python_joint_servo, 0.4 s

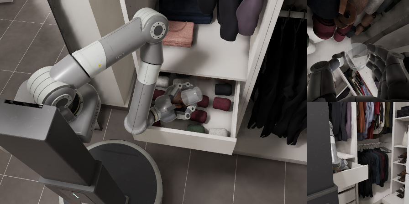R joints 40 83 -21 132 48 -140 17, 313 -402 157, 70 -65 -30, 69 48 55, 60, tips 0 -44 176, 30 34 178, 0 39 178, -30 38 178. Torso joints 892. Camera -393 -494 1465, 44 16 -88, 19 -98 -8
arm.servo_j([0.700, 1.457, -0.372, 2.308, 0.832, -2.437, 0.302])
arm.gripper.move(0.060)
arm.move_thumb(0.000, -0.044, 0.176)
arm.move_index(0.030, 0.034, 0.178)
arm.move_middle(0.000, 0.039, 0.178)
arm.move_ring(-0.030, 0.038, 0.178)
torso.move(0.892)

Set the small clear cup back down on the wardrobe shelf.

arm.servo_j([0.737, 1.352, -0.403, 2.336, 0.572, -2.212, 0.604])
arm.gripper.move(0.045)
arm.move_thumb(0.000, -0.034, 0.174)
arm.move_index(0.030, 0.029, 0.177)
arm.move_middle(0.000, 0.033, 0.177)
arm.move_ring(-0.030, 0.032, 0.177)
torso.move(0.891)
